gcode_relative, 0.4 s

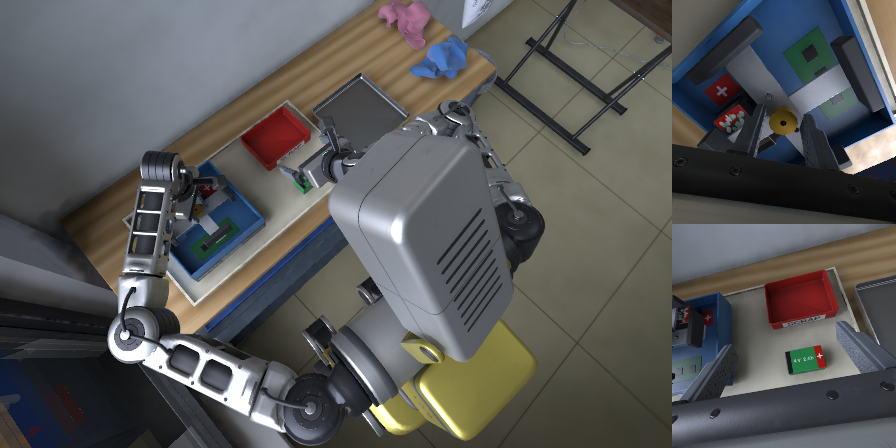R 460 -72 990, 74 6 -67, 8 -100 0, 110. L 535 194 910, 0 0 -100, -72 70 0, 39. Base. Camera 112 178 1746, 22 -25 -94, -63 -78 6

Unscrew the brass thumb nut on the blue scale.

T2 G91 G1 X0.0 Y0.0 Z0.0 A0.0 B-0.1 C-7.9 S0.1
